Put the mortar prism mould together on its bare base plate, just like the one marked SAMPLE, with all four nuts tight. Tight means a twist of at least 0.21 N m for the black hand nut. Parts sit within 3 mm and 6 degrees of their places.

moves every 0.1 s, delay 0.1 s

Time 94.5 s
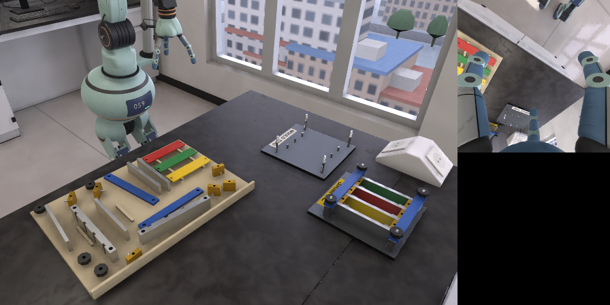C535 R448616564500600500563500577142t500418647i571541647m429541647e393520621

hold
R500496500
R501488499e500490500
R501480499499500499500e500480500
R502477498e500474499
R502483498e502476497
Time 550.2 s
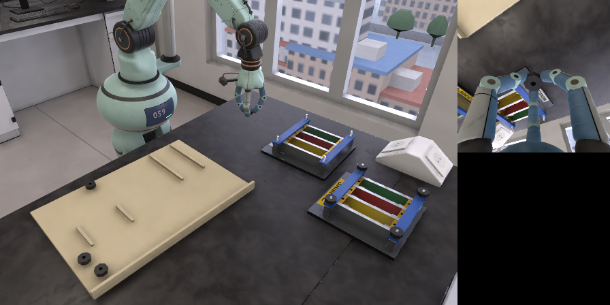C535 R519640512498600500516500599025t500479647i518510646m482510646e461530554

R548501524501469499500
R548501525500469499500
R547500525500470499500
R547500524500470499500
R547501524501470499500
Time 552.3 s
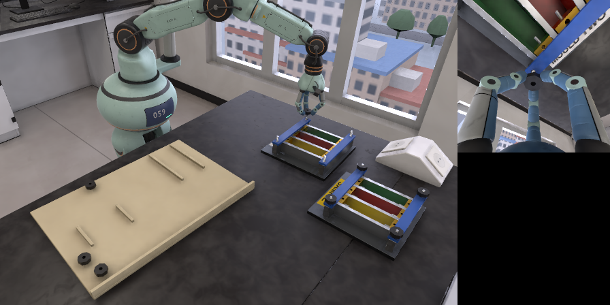C535 R574656540499600500413499550025t500479647i518510646m482510646e495568564

R500503500
R500503500
R500503500
R500502500
hold
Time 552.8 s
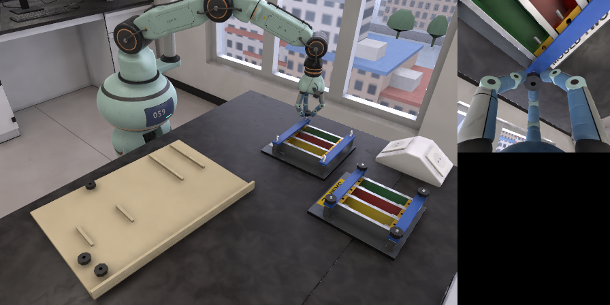C535 R574658540499600500413499550025t500479647i518510646m482510646e495568563

hold
R500502500
R500505500
R500506500
R500505500
R500504500
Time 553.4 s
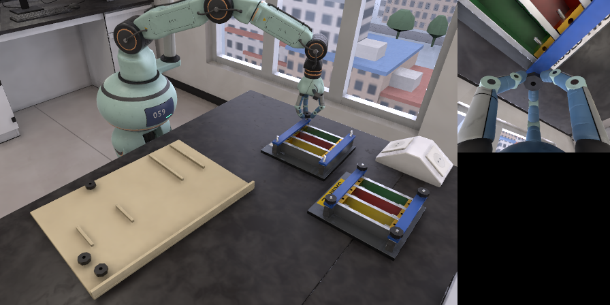C535 R574660540499600500413499550025t500479647i518510646m482510646e496569563

R499503500
hold
hold
R500501500
R500499500500504500500
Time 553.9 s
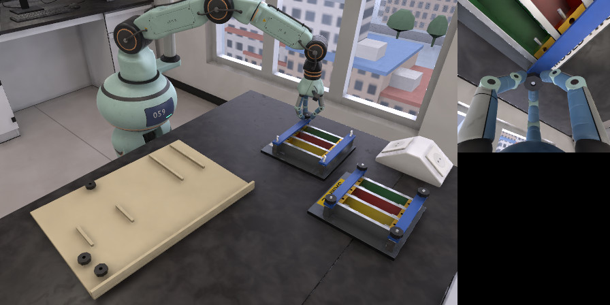C535 R574661540500600500413500550025t500479647i518510646m482510646e496569563

R500499500500523500500
R500500500500544500500
R500500500500553501500
R500500500500555501500
R500500499500556500500
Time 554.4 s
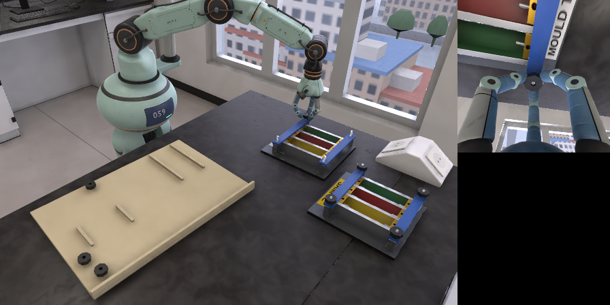C535 R574660540499600500461500592025t500479647i518510646m482510646e496570563

R499500499500555500500t500513494i489493495m511490494
R499500500500555500500
R499500500500555500500
R499500500500556500500
R499500500500555500500
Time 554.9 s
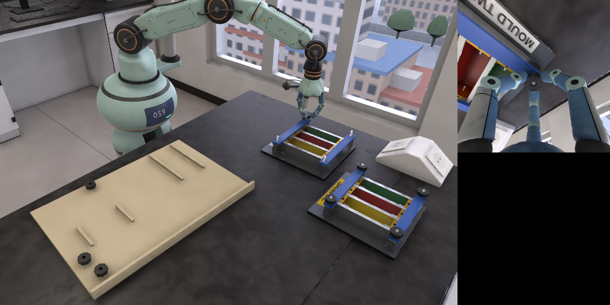C535 R574661540500600500560500580025t500480646i518511646m482511647e496569563

R499500500500555500500
R499500500501555500500
R499500500501555500500
R499500500500555501500
R499500500500555501500
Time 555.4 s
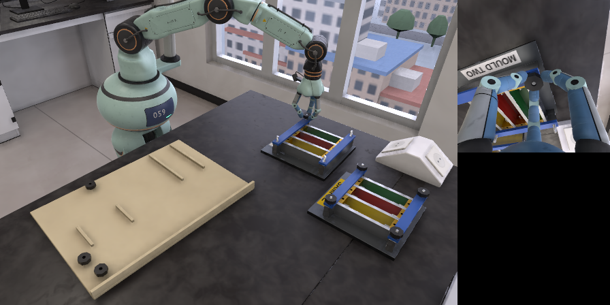C535 R574661539500600500599501488025t500480646i518511646m482511647e496569563

R499500500500555500500
R499500500500555500500
R499500500500555500500
R499500500500555500500
R499500500500556500500
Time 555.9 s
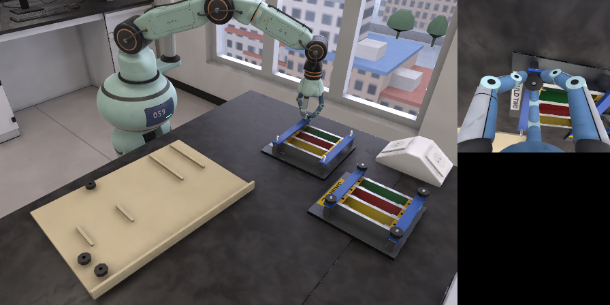C535 R574661539499600500540500408025t500480646i518510646m483511647e496570563

R500500500500555500500
R500500500500555500500
R499500500500555500500
R499500500500555500500
R500500500500555500500
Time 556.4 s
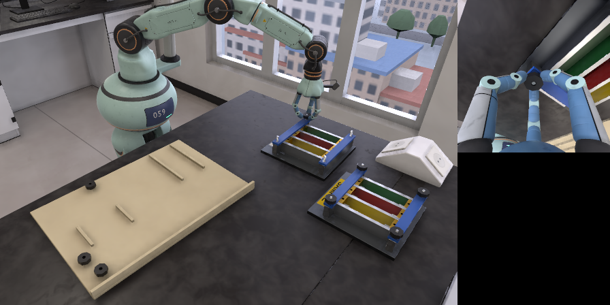C535 R574661539499600500441500419025t500480646i518510646m483511646e496570563

R500500500500554500500
R500500500500554500500
R500500500500551500500t500509496i491494496m508492495
R500500500500532500500t500503499i497498499m503497499
Rt500499500i501501500m499501500
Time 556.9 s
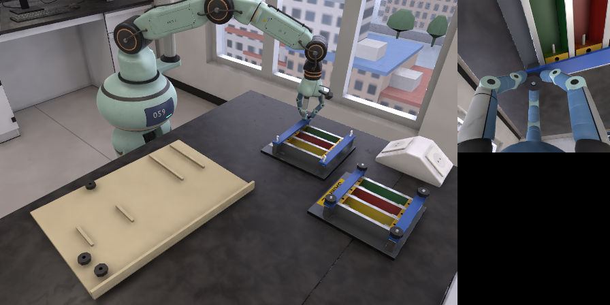C535 R574661540500600500400500503026t500479646i518510646m482511646e496570563

R500500500500502500500t500497500i503502500m497502500
Rt500495500i504503500m496502500
Rt500494500i505503500m494503500
Rt500496500m496502500
Ri502501500
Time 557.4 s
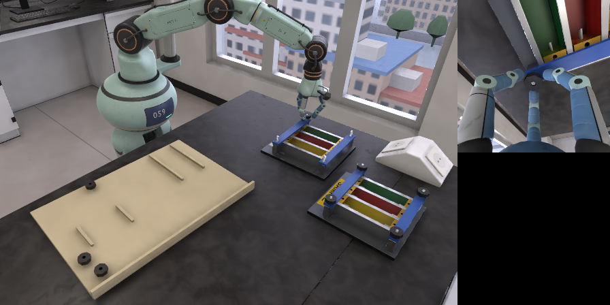C535 R574661539500600500400500508038t500473647i523513647m477514647e496570563

Rm499500500
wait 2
R500500500500476500500
R500500500500453500500
R500500500500447500500
R500500500500446500500
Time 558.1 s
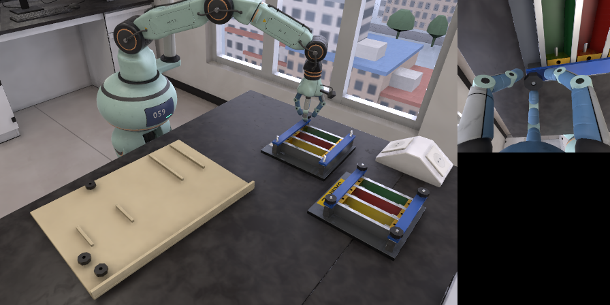C535 R574661540499600500404500473040t500472647i524514647m476514647e496570563

R500500500500445500500
R500500500500445500500
R500500500500445500500
R500500500500445500500
R500500500500445500500
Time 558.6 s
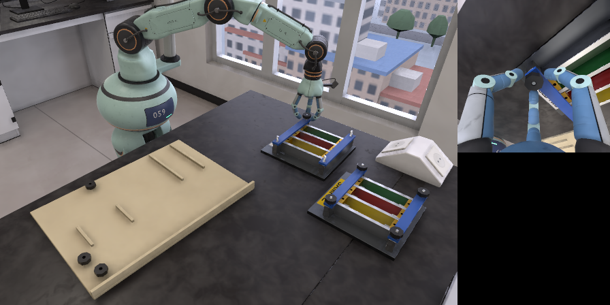C535 R574661539499600500474500403040t500472647i524514647m476514647e496570563

R500500500500446500500
R500500500500445500500
R500500500500445500500
R500500500500445500500
R500500500500445500500
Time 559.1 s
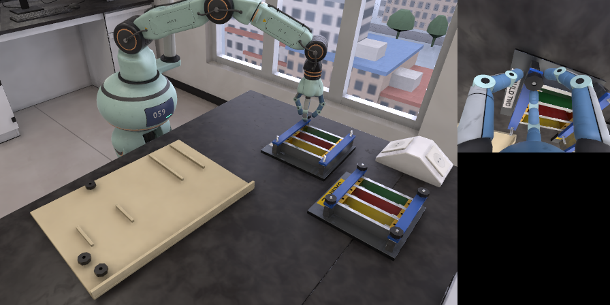C535 R574661540500600500571500429040t500472647i524514647m476514647e496570563

R500500500500445500500
R500500500500445501500
R500500500500445501500
R500500500500446500500
R500500500500445500500
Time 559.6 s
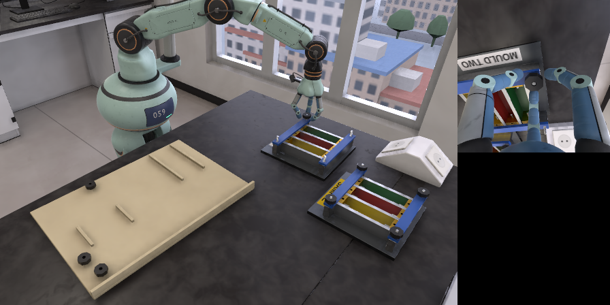C535 R574661540499600500597501525040t500472647i524514647m476514647e496570563

R500500500500445500500
R500500500500445500500
R500500500500445500500
R500500500500446500500
R500500500500445500500
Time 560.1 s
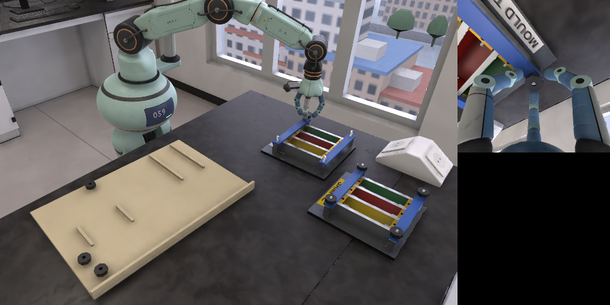C535 R574661539499600500527500596040t500472647i524514647m476514647e496570563

R500500500500445500500
R500500500500446500500t500505500i496498500m505497500
R500500500500445500500
R500500500500449500500t500505500i496498500
R500500500500468500500t500505500i496498500m505497500
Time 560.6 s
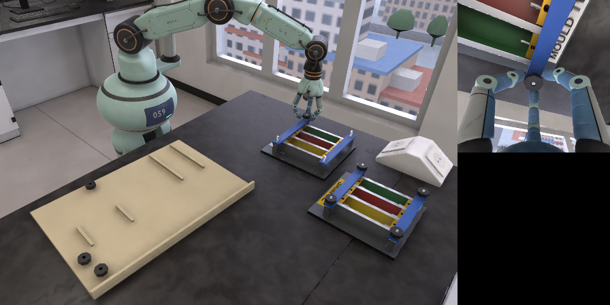C535 R574661539499600500431499572034t500476647i522513647m479512647e496570563

Rt500505500i496498500m505497500
Rt500499500i496498500m501500500
R499500500500500500500t500502499i499500500m502499499
Rt500506497i495497497m508496496
R500500500500504500500t500511496i491495495m513493494
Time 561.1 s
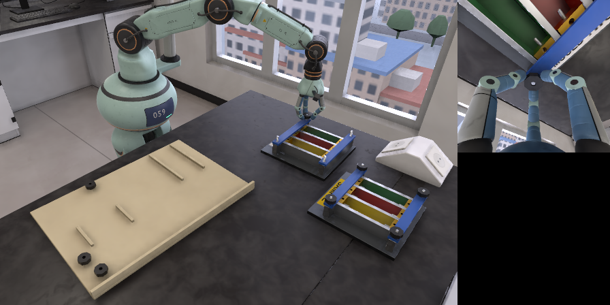C535 R574661539499600500413499550028t500477647i519511647m481511647e496570563

R500500501500523500500
R500500501500544500500m511493495
R500500500500553500500i490496496m511492495
R500500500500555500500t500511496i488495495m512491494
R499500500500555500500t500512495i486495494m513490493
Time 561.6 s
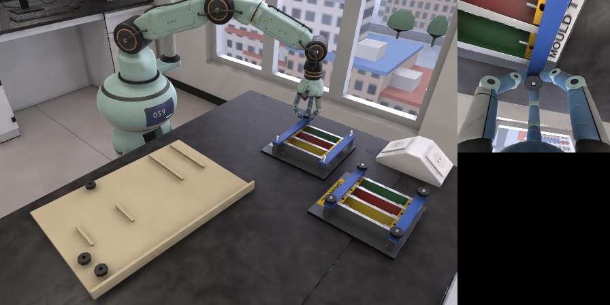C535 R574661539499600500452499588026t500479647i518509646m483511647e496570563

R499500500500555500500m514489492
R500500500500555500500
R500500500500555500500
R500500500500555500500
R500500500500555500500
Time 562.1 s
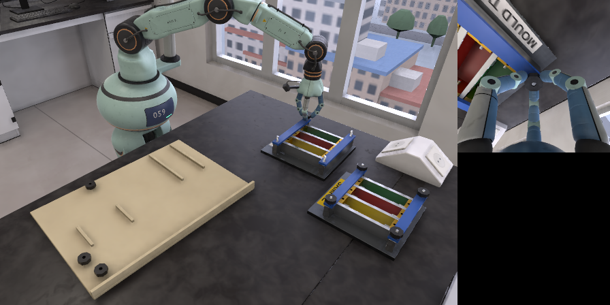C535 R574661540500600500551500586025t500480647i518510646m482511647e496570563

R500500500500555500500
R500500500500555500500
R500500500501555500500
R500500499501555500500
R499500499500555500500
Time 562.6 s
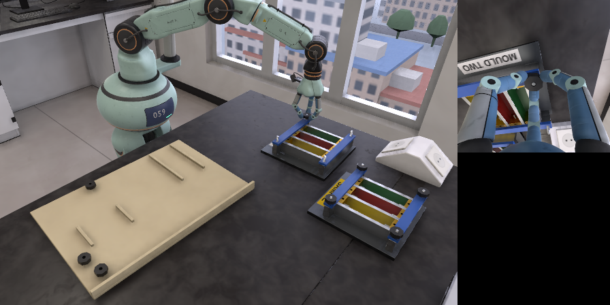C535 R574661540499600500600501499025t500480647i518510646m482511647e496570563

R499500500500555500500
R499500500500555500500
R499500499500555500500
R499500500500555500500i485495493m513488492
R499500500500555500500
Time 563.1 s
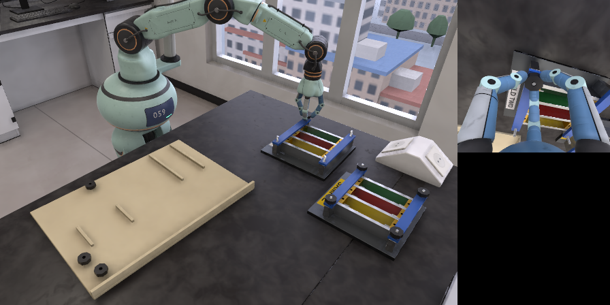C535 R574661540500600500550500413025t500480646i518510646m483511647e496570563

R499500500500555500500
R499500500500555500500
R499500500500555500500
R499500500500555500500
R499500500500555500500
